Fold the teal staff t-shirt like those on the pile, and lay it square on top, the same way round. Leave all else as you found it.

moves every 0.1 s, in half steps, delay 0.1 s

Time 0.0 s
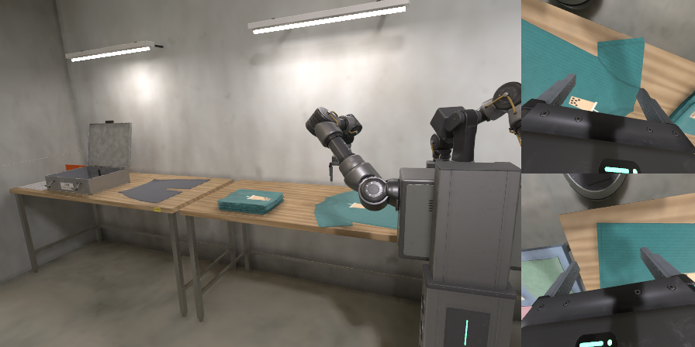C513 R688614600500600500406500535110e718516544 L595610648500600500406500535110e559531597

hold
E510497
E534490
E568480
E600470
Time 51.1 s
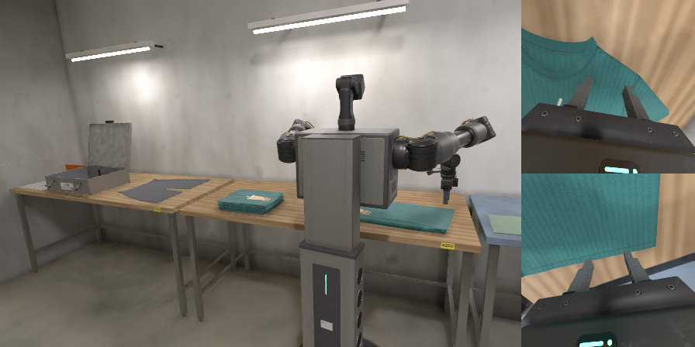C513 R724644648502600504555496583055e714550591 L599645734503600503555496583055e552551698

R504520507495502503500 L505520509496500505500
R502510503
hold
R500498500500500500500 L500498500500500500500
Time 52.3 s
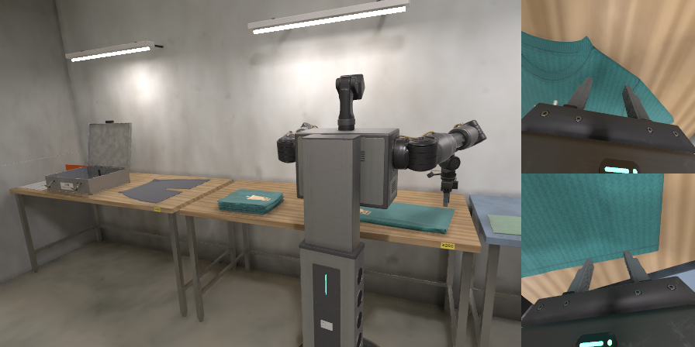C513 R725649649500600500556500583055e712553595 L600649735500600500555500583055e558555697

R503528501 L499528503e504528500
R503532501500498500500 L498532501e504532500
R504534500 L498534501
R503532501 L500534500
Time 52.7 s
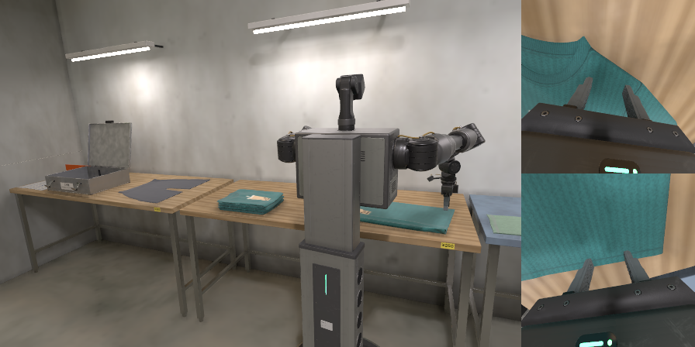C513 R725654650500600500555500583055e711558596 L600654736500600500555500583055e559561697

R503532501 L500532500
R503526501500500500500 L498526501
R503520501 L498520501
R502512499 L498512501
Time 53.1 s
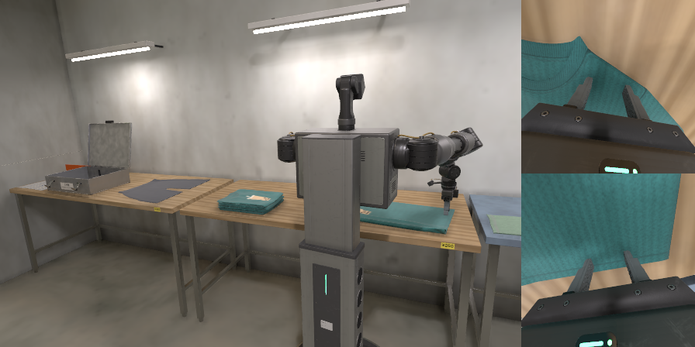C513 R726660650500600500555500583055e710562597 L600660736500600500555500583055e560565696

R500504500 L500504500
hold
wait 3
R500502500 L500502500
R500504500 L500504500
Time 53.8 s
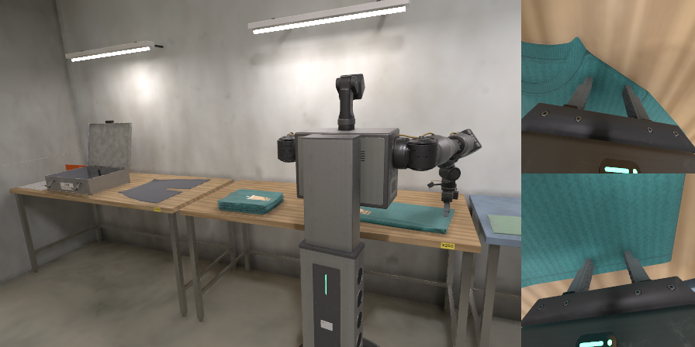C513 R726661650500600500555500583055e710562598 L600661736500600500555500583055e560565696

R500506500 L500506500
R500506500 L500508500
R499508498 L500508500
R499508498
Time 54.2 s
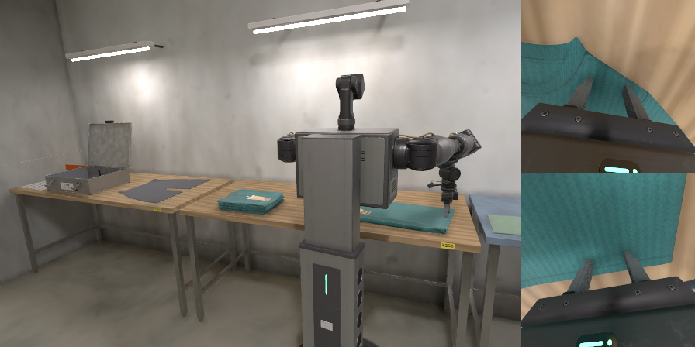C513 R726662650500600500555500583055e709563598 L600662736500600500555500583055e561566695

L500508500
hold
L500506500
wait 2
R499508498498500501495 L499506498500500500495
R498508497 L498506497
R497506495500500500490 L497508495500500500490
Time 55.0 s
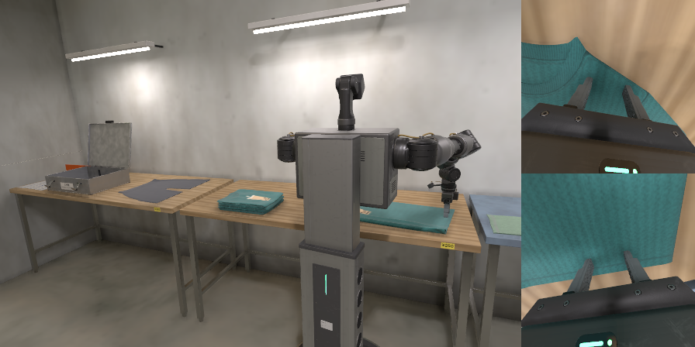C513 R726662650500600500555500583052e709563598 L600662736500600500555500583050e560566696

R496506493 L497506495
R497508495500500500496 L498506497500500500496
R496508493 L495506496
R497508495498500501495 L495506496500500500495
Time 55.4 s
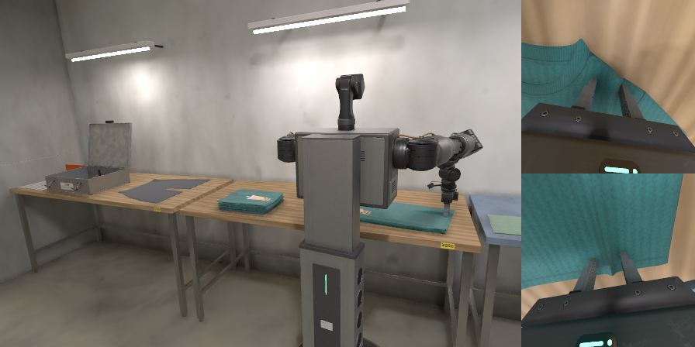C513 R726662649500600500555499583041e710562597 L599662735500600500555500583041e559565696

R496508493 L495508496
R497506495498500501495 L497508495500500500495
R496506493 L496506493
R496508493500500500496 L497506495498500501496
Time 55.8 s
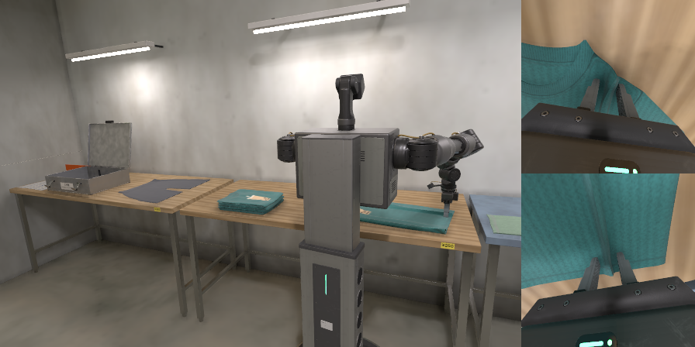C513 R725662648500600500555500583032e711562596 L599662734500600500555499583031e557565697

R496508493 L495508496
R496506493500500500495 L495508496500500500495
R496506493 L494506494
R497508495498500501495 L495506496500500500495
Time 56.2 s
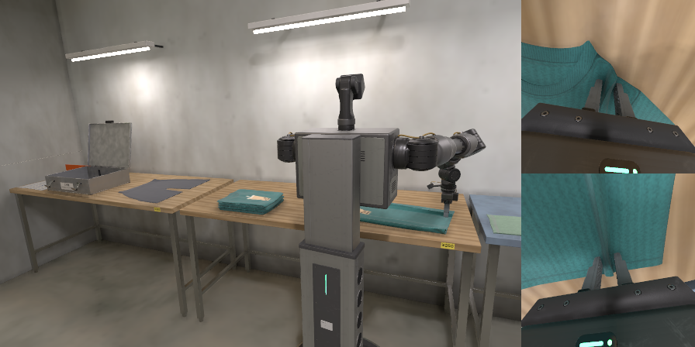C513 R724662647500600501555499583023e712562594 L598662733500600500555499583022e555565697

R497508495 L494508494
R496508493498500501495 L497508495500500500496
R496506493 L496506493
R496506493500500500496 L495506496499500503496
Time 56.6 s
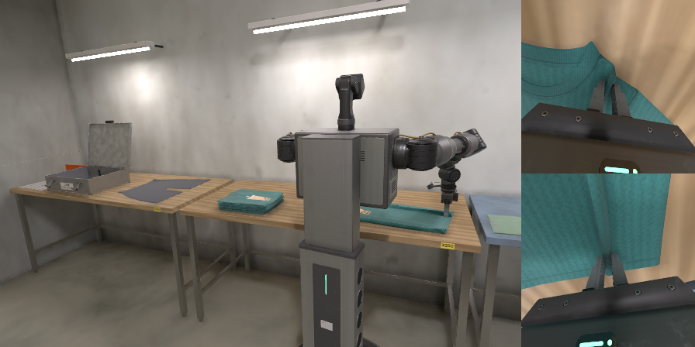C513 R724662646500600500555500583014e713561594 L597662732501600501555499583014e554564698

R496508493 L494508494
R497508495500500500497 L495508496498500501497
R496506493 L494506494
R497506495 L495506496500500500500
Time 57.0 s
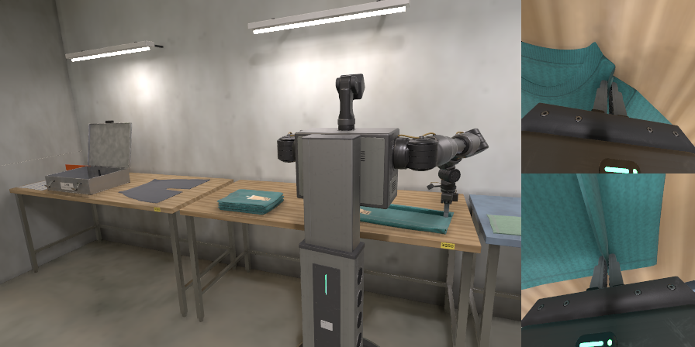C513 R723662645500600501555499583006e713561592 L597662731500600500555500583005e553564698

hold
L498508497
R498508497
L499506498
hold
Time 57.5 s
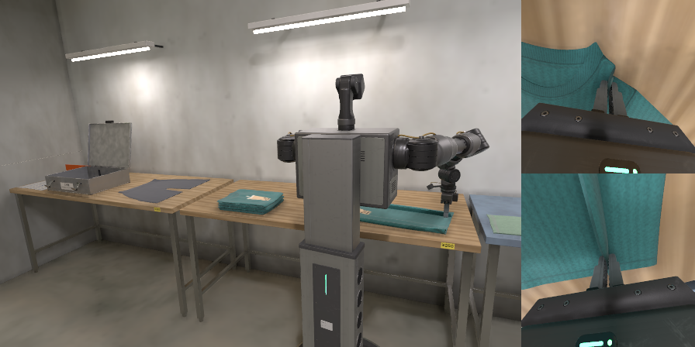C513 R723662645500600501555499583006e714561592 L597662731500600500555500583005e552564698

R499506498
hold
hold
R499508498
hold
R499506498
hold
hold
R499508498
hold
hold
R499506498
hold
L497508499
R499508498
L499506498
hold
R499506498
hold
hold
R499508498
hold
R499506498
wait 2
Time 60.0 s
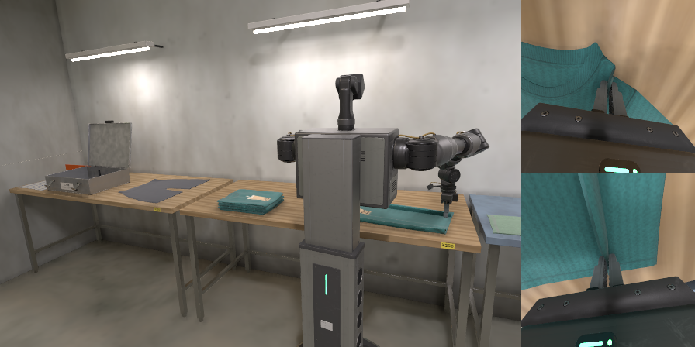C513 R723662645500600501555499583006e714561592 L596662731500600500555500583005e552564698

R499508498
hold
hold
R499506498
hold
hold
R499508498
hold
hold
R499506498
hold
hold
R499508498
hold
hold
R499506498
hold
hold
R499508498
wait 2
R499506498
hold
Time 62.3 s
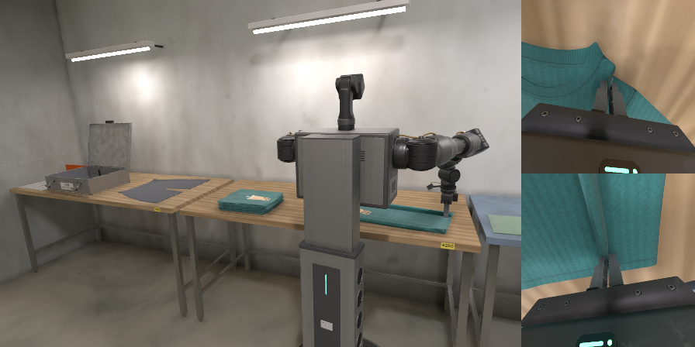C513 R723662645500600501555499583006e714561592 L596662731500600500555500583005e552564698

hold
R499508498
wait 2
R498502497498500501500 L496502498
R496498493496500500500 L495498496498500501500
R495492491 L494490494
R495484491 L493482492
R494478490 L492476491
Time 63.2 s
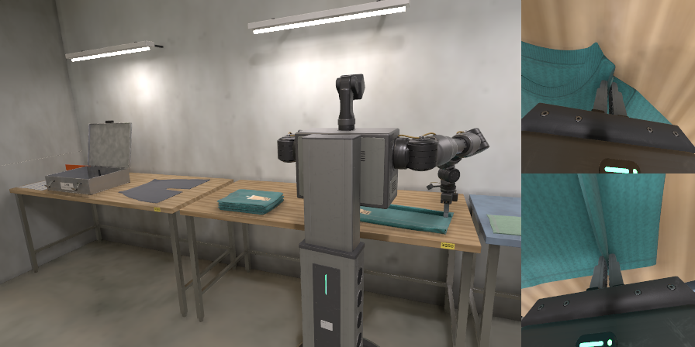C513 R722661644500600499555501583006e714560592 L596661730500600500555500583005e550562699

R492474486 L490472487
R492472486 L489470485
R492472486 L489470485
R492480491 L494480490
